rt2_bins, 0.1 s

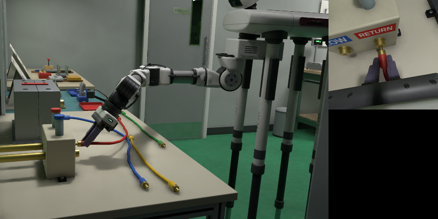R 821 420 916, 59 17 -79, 29 -96 0, 18. Base. Camera 698 1577 1281, -11 -97 -21, -99 10 6

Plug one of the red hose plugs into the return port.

0 132 129 128 128 128 128 254 128 128 128
